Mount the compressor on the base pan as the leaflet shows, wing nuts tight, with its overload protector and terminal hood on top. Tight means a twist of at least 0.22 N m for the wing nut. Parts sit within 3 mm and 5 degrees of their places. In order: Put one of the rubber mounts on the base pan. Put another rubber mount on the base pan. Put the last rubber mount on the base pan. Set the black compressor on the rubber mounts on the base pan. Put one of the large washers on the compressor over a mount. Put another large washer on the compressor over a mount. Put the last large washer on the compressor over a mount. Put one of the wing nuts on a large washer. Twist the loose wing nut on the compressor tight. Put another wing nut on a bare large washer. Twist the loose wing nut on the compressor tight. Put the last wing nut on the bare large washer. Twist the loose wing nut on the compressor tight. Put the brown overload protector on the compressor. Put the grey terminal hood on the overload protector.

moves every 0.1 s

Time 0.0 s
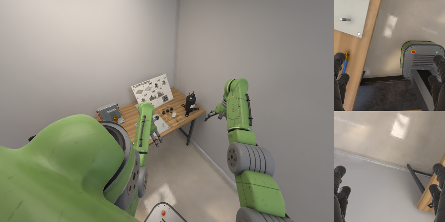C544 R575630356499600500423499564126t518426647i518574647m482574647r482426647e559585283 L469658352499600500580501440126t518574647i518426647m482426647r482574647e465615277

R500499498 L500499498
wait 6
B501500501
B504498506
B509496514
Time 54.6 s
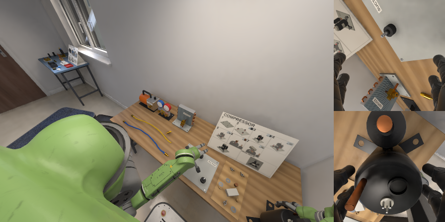C544 R629669251500600499486499401099t519442647i518557647m482557647r482441647e562620217 L541668331540576551418554484126t518574647i518426647m482426647r482574647e452638260

Rt500503500i500496500m500496500r500504500
Rt500503500i500496500m500496500
Rt500503500i500496500m500496500r500504500
Rt500503500i500496500m500496500r500504500
Rt500503500i500496500m500495500
Rt500503500i500496500m500495500r500504500
Rt500503500i500496500m500495500r500504500
Rt500504500i500496500m500501500r500499500
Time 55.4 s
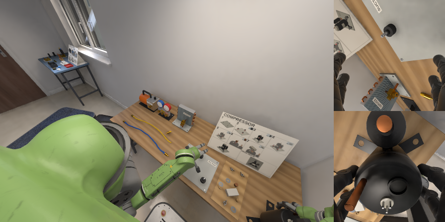C544 R629669251500600499486499401085t519448647i518550647m482551647r482447647e562620217 L541668331540576551418554484126t518574647i518426647m482426647r482574647e452638260

R499499500t499500500i500499500m500499500r500501500
Rt500510500i500484499m500483499r500517500
Rt500522498i500467495m500465495r500534496
Rt500531496i500456490m500455490r500545492 L500500499
R501496501500504499500 L506500496502504501500
R502494502500509499500 L513500492504508501500
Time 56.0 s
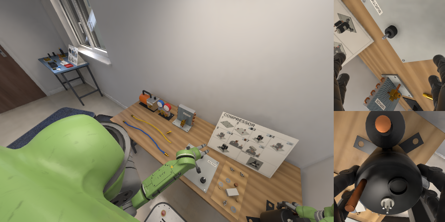C544 R629669251501600499483499401081t519451647i518547646m482548646r482450647e562620217 L543668330541576551417554488126t518574647i518426647m482426647r482574647e452638260

R504494504500515500500 L521502487507513501500
R506494506500521500500 L528505482510517501500
R508494508500526499500 L534505476512521501500
R509495509500530499500 L538506470514525501500
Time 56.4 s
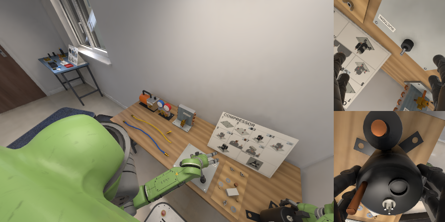C544 R632669254500600499457499410079t518452647i518548646m482550647r482450647e565621219 L557670321553569549416551519126t518574647i518426647m482426647r482574647e452640263

R509495509500529499500 L541505466516526500500
R509495508500526499500 L543504464517526499500
R508495507500521499500t500524497 L544503461516525499500
R507495505499516499500 L544504458516524499500
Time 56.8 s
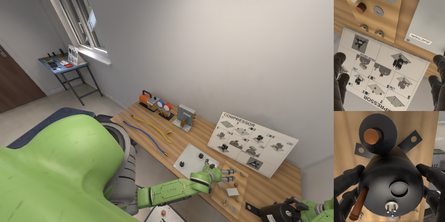C544 R634668256499600499432499427074t519457647i518547647m482553646r482451647e568623221 L576671305570557542431541560126t518574647i518426647m482426647r482574647e455642266

R504497504500505499500t499520497i500456490 L544505455517524498500
R503499503500496499500 L542507453517523497500
R503499502499495500500 L538507449516522496500
L535507446515521496500
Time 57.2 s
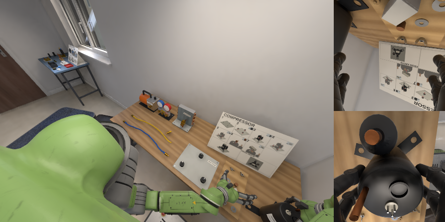C544 R635669256500600498433499426073t519457647i518547647m482553646r482451647e568623221 L594674283584545530456524587126t518574647i518426647m482426647r482574647e463644268

L530508445515520495500
R502499502 L525507446515519495500
L519505451513516495500
L514503459510513496500
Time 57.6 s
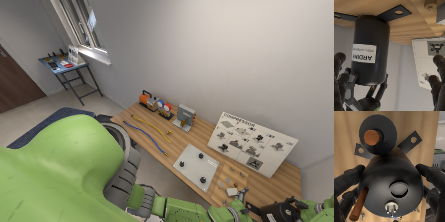C544 R635669256500600499433499426073t519457647i518547647m482553646r482451647e568623221 L604676261593534516480507598126t518574647i518426647m482426647r482574647e470645267

L510503469507510497500
L508502479504507498500
L504502489502504499500
hold
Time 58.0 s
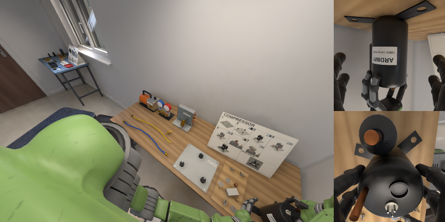C544 R635669256500600499433499426073t519457647i518547647m482553646r482451647e568623221 L606677253595531510489501599126t518574647i518426647m482426647r482574647e474645266

hold
hold
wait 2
L500501502
L500501503
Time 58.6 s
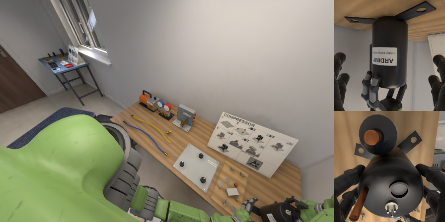C544 R635669256500600499433499426073t519457647i518547647m482553646r482451647e568623221 L606677253595531510489501599126t518574647i518426647m482426647r482574647e474645266

hold
L500500501
hold
L501500500
L505502499500498500500
